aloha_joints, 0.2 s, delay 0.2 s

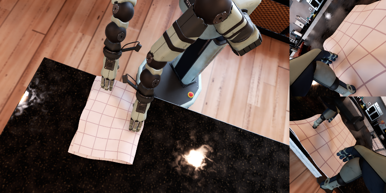R joints 121 -2 53 83 27 -12 -43, 532 100 963, -3 -3 -100, 64 77 -4, 75, tips 13 -5 104, 17 83 105, 3 83 105, -10 83 102. L joints 139 -9 2 113 26 -3 53, 514 271 929, 2 0 -100, -62 -78 -2, 81, tips 14 7 102, 18 -89 104, 4 -90 105, -10 -90 102. Torso joints 713. Camera 664 410 1765, -25 -22 -94, -89 44 13
[2.428, -0.156, 0.027, 1.975, 0.451, -0.059, 0.928, 1.00, 0.014, 0.007, 0.102, 0.018, -0.089, 0.104, 0.004, -0.090, 0.105, -0.010, -0.090, 0.102, 2.112, -0.030, 0.920, 1.443, 0.472, -0.215, -0.753, 0.93, 0.013, -0.005, 0.104, 0.017, 0.083, 0.105, 0.003, 0.083, 0.105, -0.010, 0.083, 0.102, 0.713]

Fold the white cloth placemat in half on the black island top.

[2.410, -0.152, 0.026, 1.968, 0.446, -0.062, 0.930, 1.00, 0.015, 0.007, 0.103, 0.018, -0.090, 0.104, 0.002, -0.085, 0.107, -0.010, -0.091, 0.102, 2.108, -0.053, 0.935, 1.542, 0.477, -0.115, -0.691, 0.93, 0.013, -0.005, 0.104, 0.017, 0.083, 0.105, 0.003, 0.083, 0.105, -0.010, 0.083, 0.102, 0.712]
